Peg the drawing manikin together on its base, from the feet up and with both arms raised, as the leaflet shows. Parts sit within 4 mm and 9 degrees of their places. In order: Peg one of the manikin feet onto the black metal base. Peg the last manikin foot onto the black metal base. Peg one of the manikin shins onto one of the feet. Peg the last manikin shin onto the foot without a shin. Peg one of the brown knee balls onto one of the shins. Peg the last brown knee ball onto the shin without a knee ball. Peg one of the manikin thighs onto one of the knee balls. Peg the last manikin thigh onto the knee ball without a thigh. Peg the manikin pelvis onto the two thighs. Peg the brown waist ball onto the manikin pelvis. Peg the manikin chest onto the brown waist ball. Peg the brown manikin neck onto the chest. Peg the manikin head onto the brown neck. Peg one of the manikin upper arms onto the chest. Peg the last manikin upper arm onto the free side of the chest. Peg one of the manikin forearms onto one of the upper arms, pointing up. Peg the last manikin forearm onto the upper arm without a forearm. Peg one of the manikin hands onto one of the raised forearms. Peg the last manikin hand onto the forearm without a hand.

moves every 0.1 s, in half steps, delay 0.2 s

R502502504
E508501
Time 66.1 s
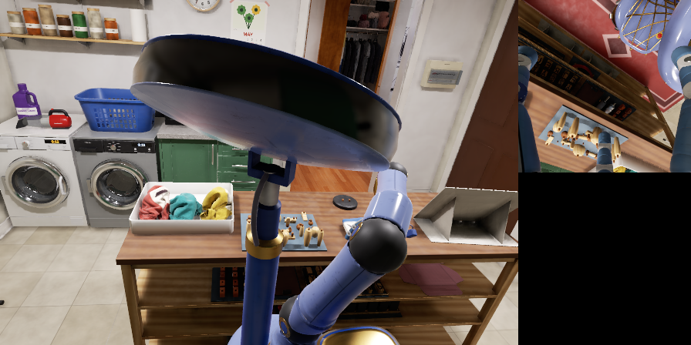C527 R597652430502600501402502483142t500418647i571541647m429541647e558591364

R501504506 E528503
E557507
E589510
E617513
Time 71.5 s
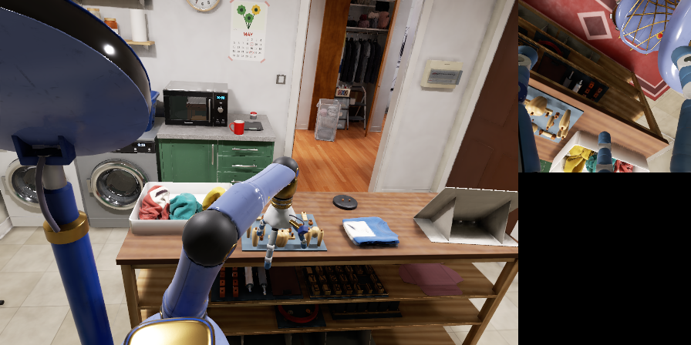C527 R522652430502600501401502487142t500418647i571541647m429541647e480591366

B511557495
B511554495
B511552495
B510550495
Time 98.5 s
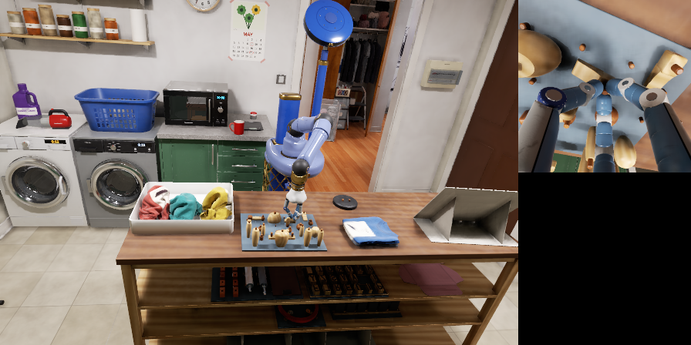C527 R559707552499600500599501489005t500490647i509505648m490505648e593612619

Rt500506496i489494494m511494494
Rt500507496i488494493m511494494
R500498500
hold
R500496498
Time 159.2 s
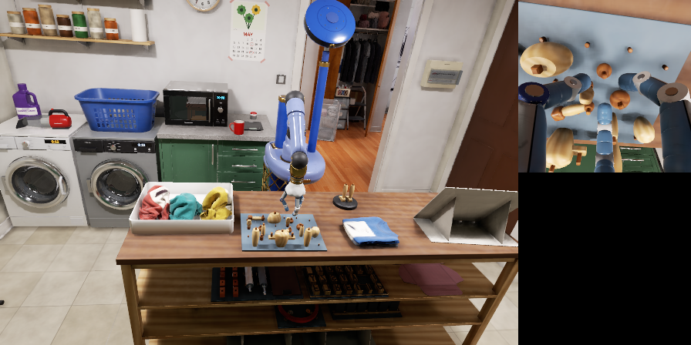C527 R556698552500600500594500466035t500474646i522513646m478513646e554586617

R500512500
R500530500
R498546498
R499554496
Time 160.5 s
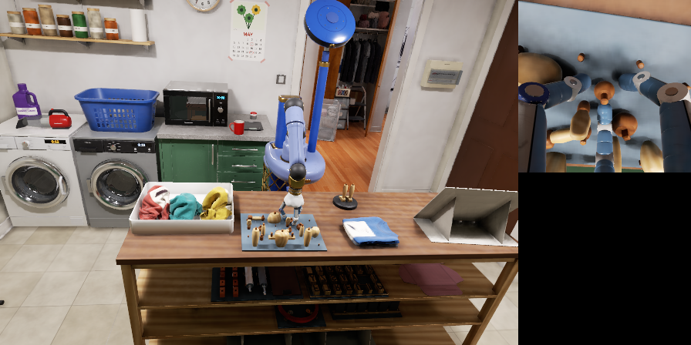C527 R556711551500600500594500466034t500475646i522513646m478513646e553593611

Rt500505500i496498500m504497500
Rm504497500
R500498500t500501499i498498499m502499499
R500496500t500504498i494496497m506497497
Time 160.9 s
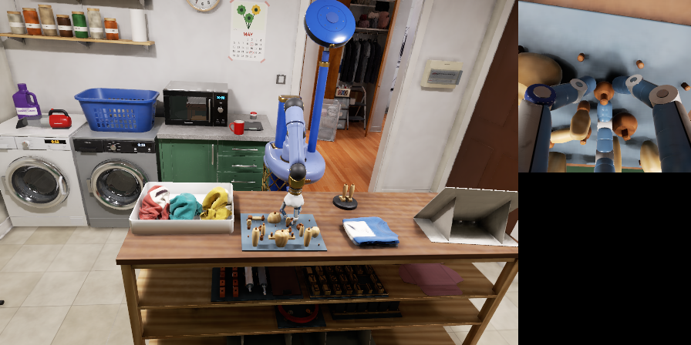C527 R556711551500600500594500466022t500481647i516509647m483510647e553593611

R500492500t500507497i490494495m509495495
R500486500t500507497
R500482502
R500472502i492496496
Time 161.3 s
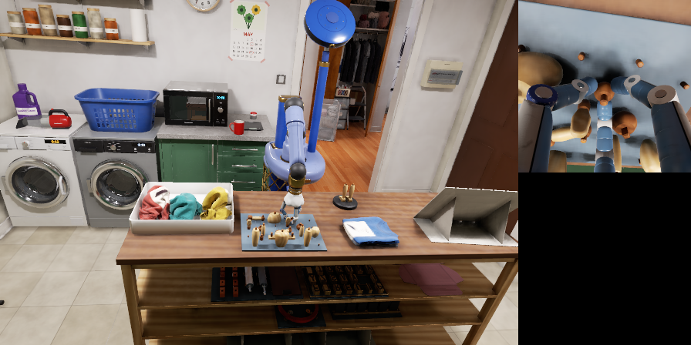C527 R556710551500600500594500466018t500483646i514508646m485509646e553593611

R500462500t500505498i493497497m506496497
R500462500t500504498i495498497m504497498
R500470500
R500484500m505497498
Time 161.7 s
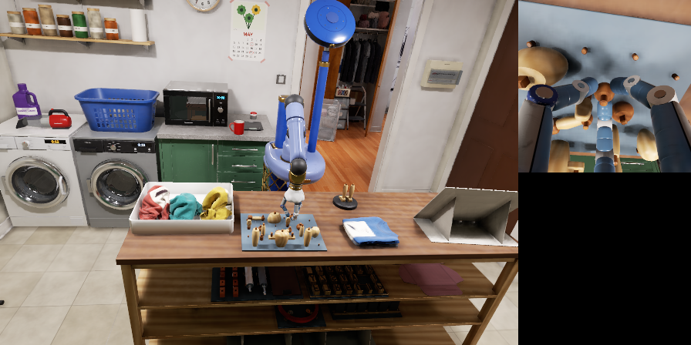C527 R556704551500600500594500466018t500483646i514508646m485509646e553589614

R500494500i495497498
hold
hold
R509494505
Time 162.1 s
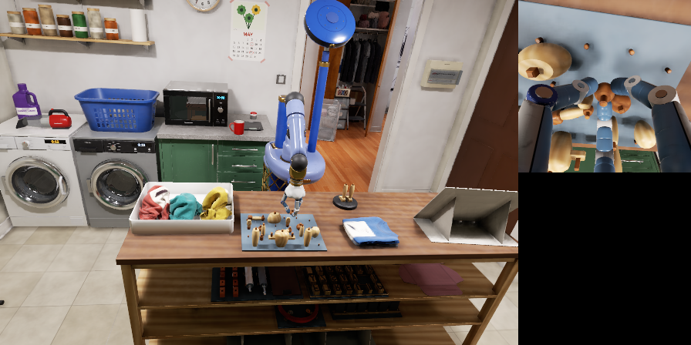C527 R556700551500600500594500466018t500483646i514508646m484509646e553587616

R524488514500502500500
R547478527500506502500
R565472538500508502500
R576466545500510502500
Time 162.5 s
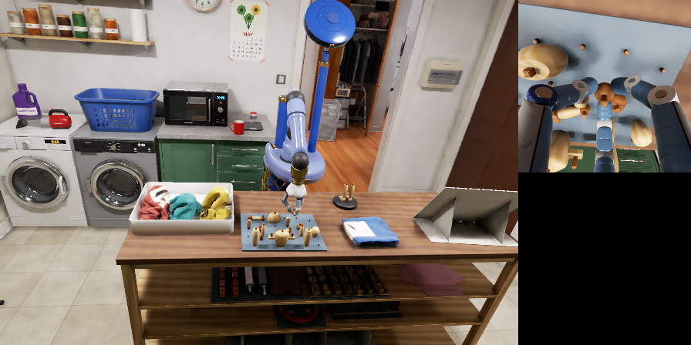C527 R559699553500600500594500466018t500483646i514508646m484509646e555586617

R580462550500510502500
R580462550500510500500t500505498i493496497m506495497
R580464546500510500500i492495496m507495496
R580466546500510502500t500506498m508495496
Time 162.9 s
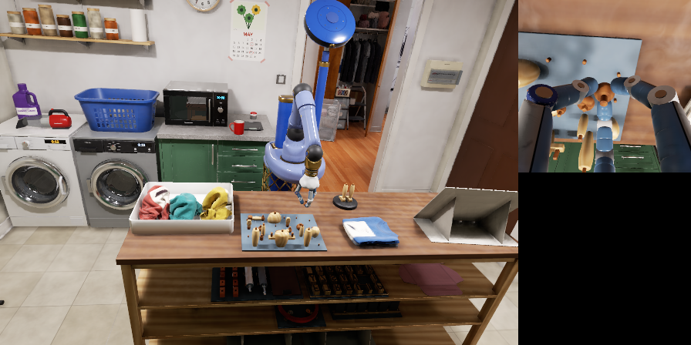C527 R575692562498600499591502459018t500483646i514508646m484509646e564577625

R582468548502510502500
R585472552502510500500t500506497
R585476552500510500500
R586476551500510500500
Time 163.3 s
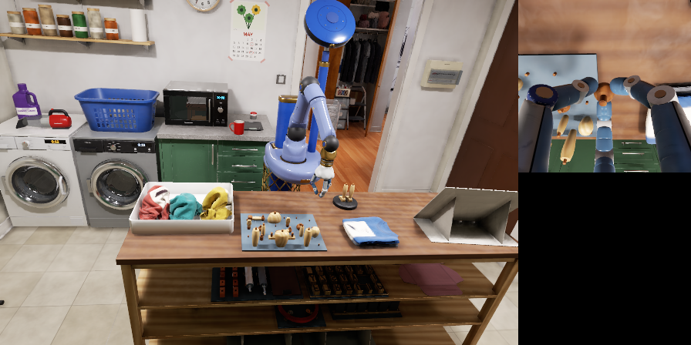C527 R593684573496600498588502452018t500483646i513508646m484508646e573571634

R584478550500510500500
R584482552500510502500
R584488552500510502500
R584490552500508500500
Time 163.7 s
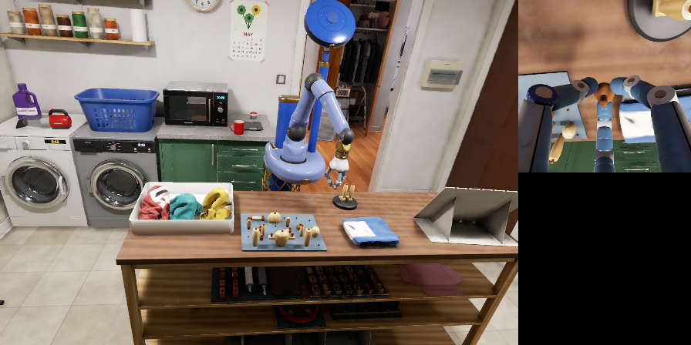C527 R612679584496600498583503445017t500483646i514508646m484509646e580568641

R580490550500508500500
R569490542500508500500
R554494532500506500500
R537506523500504500500
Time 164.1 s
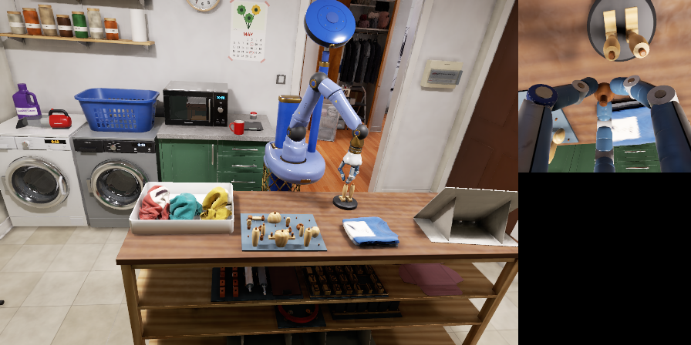C527 R631676596494600497579503439017t500483646i514507646m484509646e586567644

R524516518
R513520510
R501520504500500498500
R498512502
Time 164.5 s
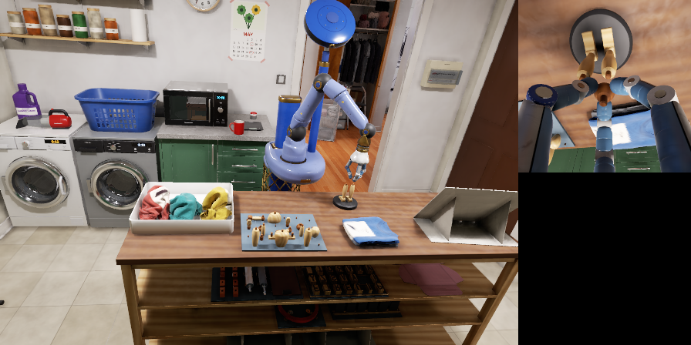C527 R640677602493600497577504436017t500483646i514507646m484509646e591569644

hold
hold
R500502498
R500504498
